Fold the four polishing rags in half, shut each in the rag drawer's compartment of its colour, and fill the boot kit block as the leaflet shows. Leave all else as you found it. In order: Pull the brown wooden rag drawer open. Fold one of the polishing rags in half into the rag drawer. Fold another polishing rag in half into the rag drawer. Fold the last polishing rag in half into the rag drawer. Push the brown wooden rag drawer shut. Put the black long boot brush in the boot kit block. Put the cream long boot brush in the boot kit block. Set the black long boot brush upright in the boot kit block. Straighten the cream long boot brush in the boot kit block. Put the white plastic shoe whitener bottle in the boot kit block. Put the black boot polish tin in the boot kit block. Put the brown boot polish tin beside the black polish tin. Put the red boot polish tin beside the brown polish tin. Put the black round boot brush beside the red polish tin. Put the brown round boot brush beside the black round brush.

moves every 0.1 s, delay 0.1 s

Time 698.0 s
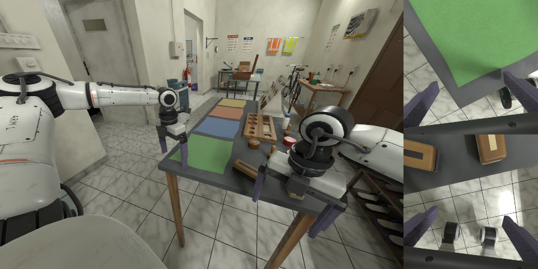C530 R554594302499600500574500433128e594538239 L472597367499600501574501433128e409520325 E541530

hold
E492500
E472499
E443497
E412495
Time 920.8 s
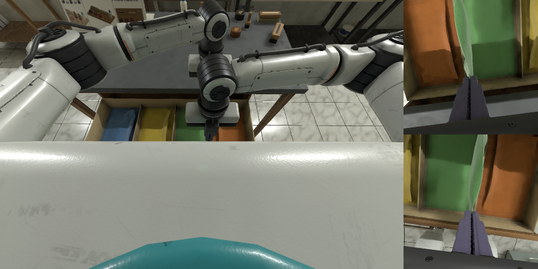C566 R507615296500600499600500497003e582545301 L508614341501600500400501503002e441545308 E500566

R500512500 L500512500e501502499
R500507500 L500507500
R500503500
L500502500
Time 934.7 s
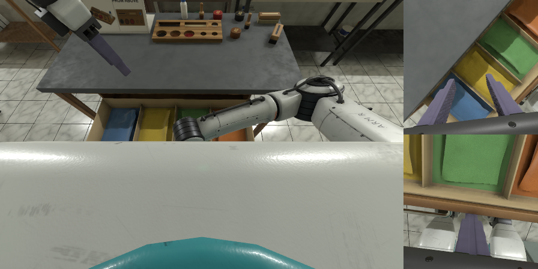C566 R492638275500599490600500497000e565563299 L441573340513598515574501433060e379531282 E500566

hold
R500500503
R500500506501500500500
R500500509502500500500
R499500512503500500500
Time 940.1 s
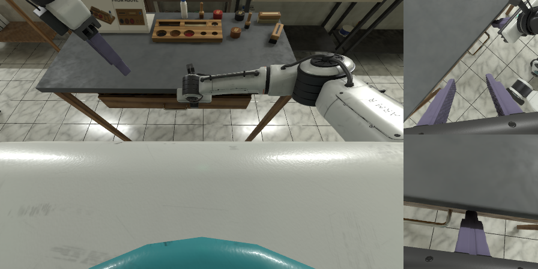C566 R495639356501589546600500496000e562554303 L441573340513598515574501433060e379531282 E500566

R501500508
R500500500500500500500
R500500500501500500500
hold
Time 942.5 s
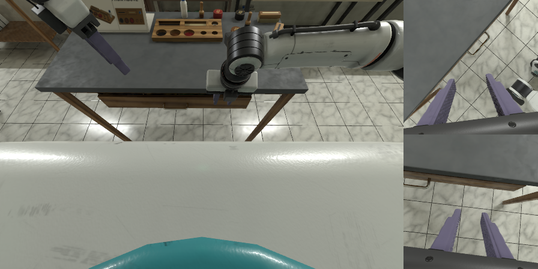C566 R525603329501595530600502493046e598533296 L441572340513598515574501433060e379530282 E500566

R535480490495507500504e528487483 Le500500500
R537482490496508500500e527487481
R537483490496509501505
R538483489496510501500
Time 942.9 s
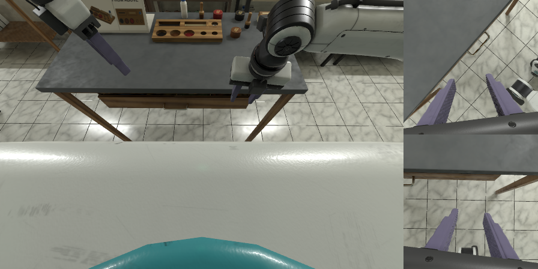C566 R540595324502597524598502481055e611528287 L441573340513598515574501433060e379531282 E500566

R539483490495510500504
R538484490495509500500
R538484489496509501505
R538483489496510501500
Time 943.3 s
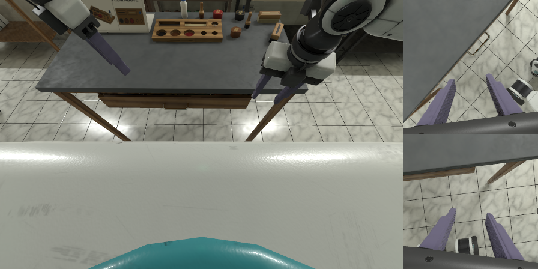C566 R557587319504598517594503467064e622526274 L441572340513598515574501433060e379531282 E500566

R537483489496510500503
R534485490496509500500
R530486492497507500500e513495477
R525489493497506500500
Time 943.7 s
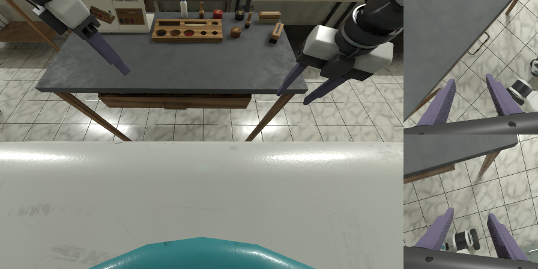C566 R572581314504599512589502455067e629525262 L441573340513598515574501433060e379531282 E500566

R520492495498505500503
R513494497498503500500
R509496498499502500500
hold
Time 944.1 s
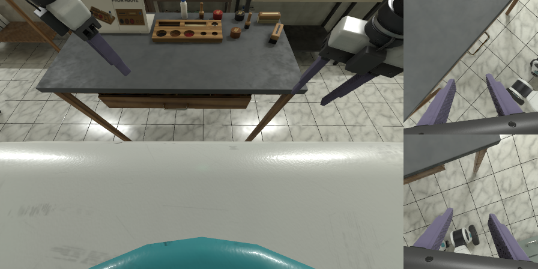C566 R579578312504599509586501450070e631525257 L441573340513598515574501433060e379531282 E500566

hold
hold
hold
hold
B502500497
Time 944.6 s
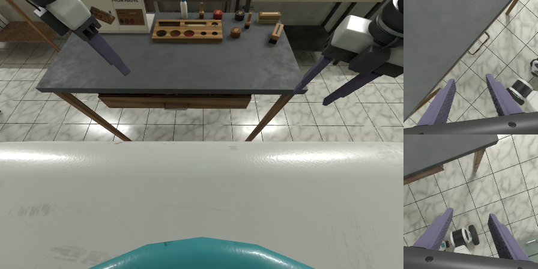C566 R579578312504599509586501450070e631525257 L441573340513598515574501433060e379531282 E500566

B507500487
B515500473
R501501501 B522499460
L502501502 B529498448
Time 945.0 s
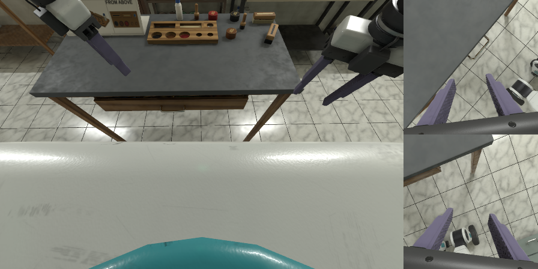C566 R579578312504599510586501450070e632525256 L441573340513598516574501433060e381531286 E500566

R501500500 B534498439
R501500500 B537498432
R501500500 B539498429
B540497428
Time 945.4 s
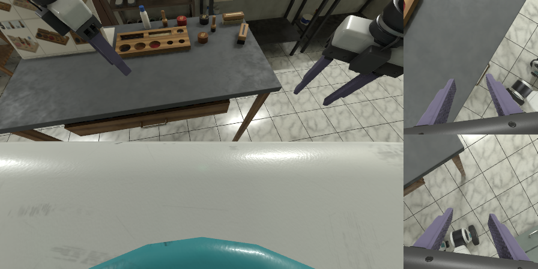C566 R579578312504599509586501450070e633525255 L441573340513598515574501433060e382531288 E500566

B539497429
B536498434
R500500499 B532498442
B527499451
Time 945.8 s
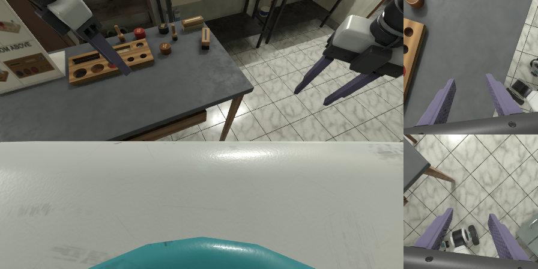C566 R579578312504599509586501450070e632525255 L441573340513598515574501433060e381531286 E500566

B520499463
R499500500 B513500476
L499499498 B506500490
R499499500 L498499498 B502500502
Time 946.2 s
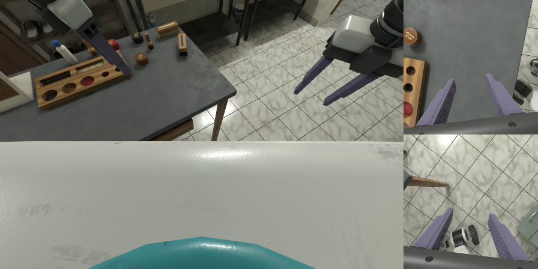C566 R579578312504599509586501450070e631525257 L441573340513598515574501433060e379531282 E500566

R499499500 B501500511
L500500500 B503500518
B506500525
L499501500 B508500532
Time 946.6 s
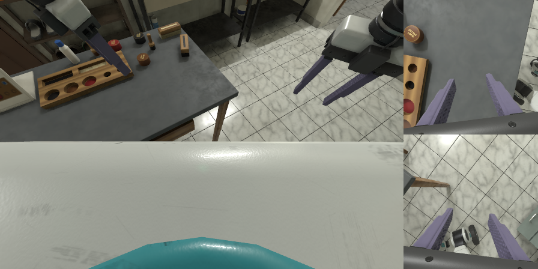C566 R579578312504599509586501450070e631525259 L441573340513598515574501433060e379531281 E500566

R499500501 B510500540
B511501547
B513501552
B514501558
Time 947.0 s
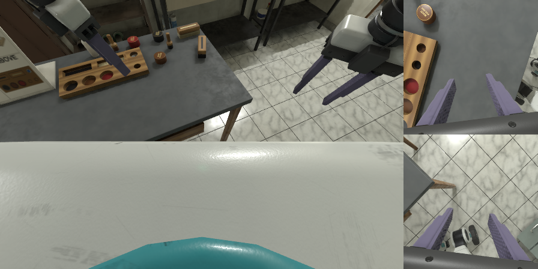C566 R579578312504599509586501450070e630525261 L440573340513598515574501433060e378531280 E500566

B515501563
B515501568
R499500500 L499500500 B516501572
B517501575
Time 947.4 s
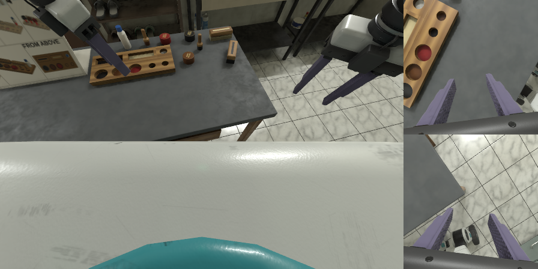C566 R579578312504599509586501450070e630525262 L440573340513598515574501433060e377531279 E500566

B518501578
B518501580
B519501582
B519502582
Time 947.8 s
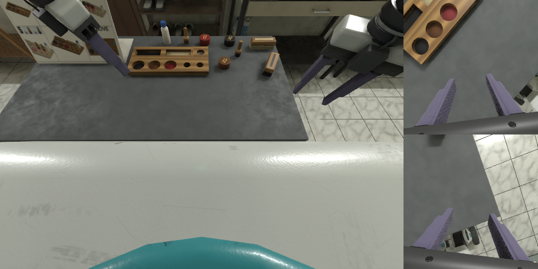C566 R578578312504600509586501450070e630525263 L440573340513598515574501433060e377531278 E500566

B519502582
B518501580
B518501579
B518501577
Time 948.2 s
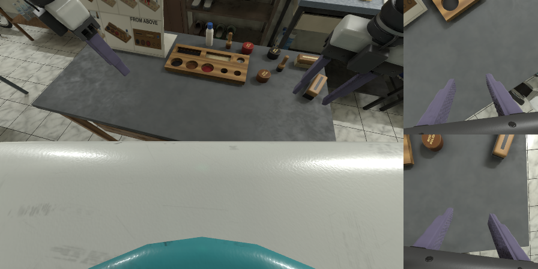C566 R578578312504600509586501450070e630525263 L440573340513598515574501433060e377531279 E500566

B517501574
B516501570
B515501565
B514501560
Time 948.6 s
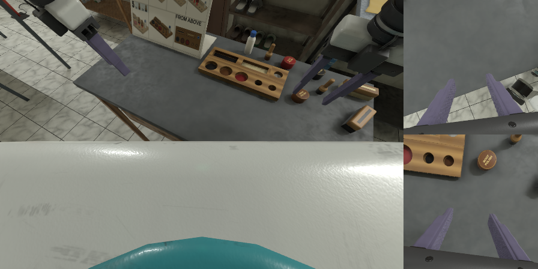C566 R578578312504600509586501450070e630525262 L440573340513598515574501433060e377531279 E500566

B513501555
B511501549
B510500543
R501500499 B508500536
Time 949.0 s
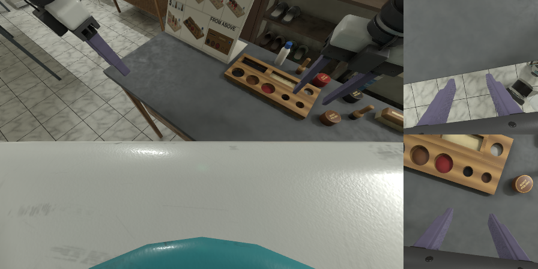C566 R578578312504600509586501450070e631525260 L440573340513598515574501433060e378531280 E500566

L501500500 B507500529
L501500500 B505500521
B503500514
R501500500 L501500500
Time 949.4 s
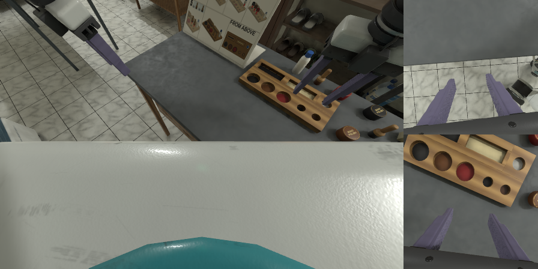C566 R579578312504599509586501450070e631525258 L441573340513598515574501433060e379531281 E500566

hold
hold
hold
hold
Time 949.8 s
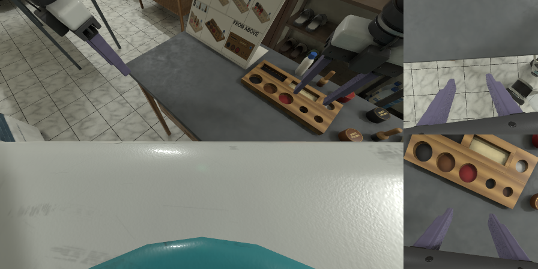C566 R579578312504599509586501450070e631525257 L441573340513598515574501433060e379531282 E500566

E495498
E474489
E442475
E410461
E390453
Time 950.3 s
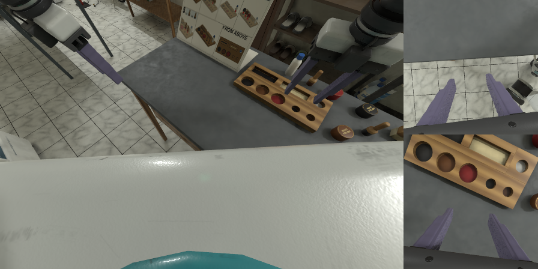C562 R567579322503599510593501463070e627526275 L426574329510598517583501445060e374532263 E492562

E386451
E400457
E431470
hold
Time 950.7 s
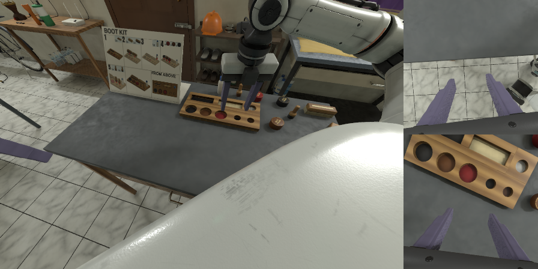C551 R520582340498599510600501509070e594530326 L391577282502598520599501489060e374535199 E465551

hold
hold
hold
hold
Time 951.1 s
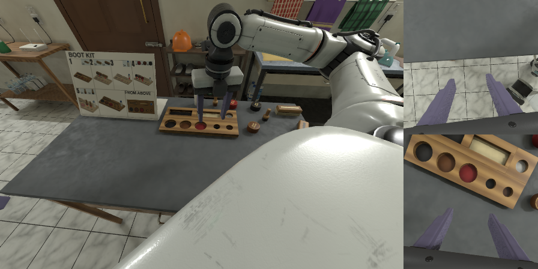C548 R510583341497599510598501517070e586530333 L387578273500598520600501497060e378536188 E460549

hold
R501500500 L500500501500500500503
R504500500500501500500 L500500503501500500500
R507501501 L499501506502500500495
R513501502499503500500 L498501511503500500500
R520501503498504500500 L497501516504501500488
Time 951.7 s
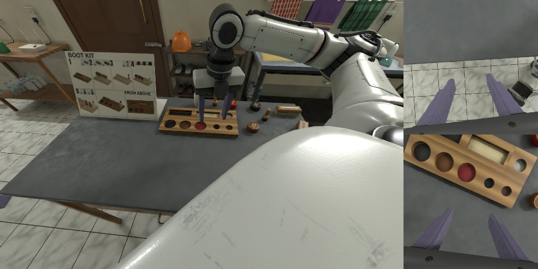C548 R513583341497599510599501516070e589531331 L387578275500598522600501497063e378537189 E460549

R527502503498505500500 L496501522505501500500
R533503504498507499503 L496502526507501500493
R539503505498508499500 L495502530509501499500
R542503505498509500500 L494501534509501499494
